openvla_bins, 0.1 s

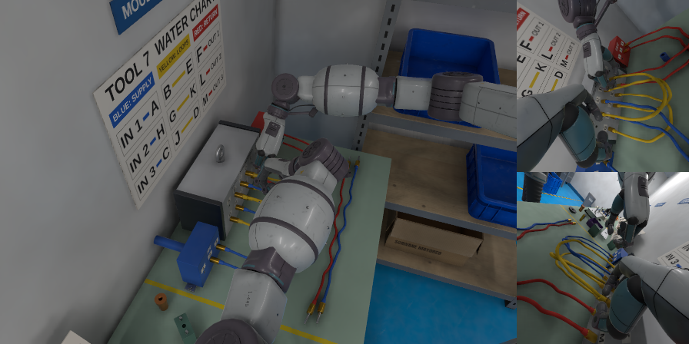R 13 -13 1190, -25 67 70, -32 62 -71, 8, tips 27 36 134, 27 74 136, 9 55 79. L 23 73 1023, -36 76 54, 47 65 -60, 12, tips 24 -35 133, 26 -81 136, 9 -54 93. Base. Camera 961, 0 -68 -73

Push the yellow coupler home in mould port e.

129 128 128 128 128 128 30 127 130 128 128 128 128 128 128 128 128 128 128 128 128 128 26 128 128 128 128 128 128 128 128 128 128 128 128
